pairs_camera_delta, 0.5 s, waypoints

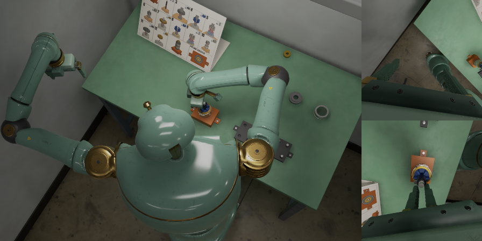R 79 -75 1685, 9 33 94, -17 93 -32, 15. L -419 -170 1484, 9 33 94, 100 -3 -8, 110. Base. Camera 2548, -9 -33 -94

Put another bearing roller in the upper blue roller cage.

R: position x=-36 y=+7 z=-10 rotation rx=+0.0 ry=+0.1 rz=+0.0 | L: position x=+0 y=+0 z=-1 | base forward=+0 left=+0 turn_left=+0.0
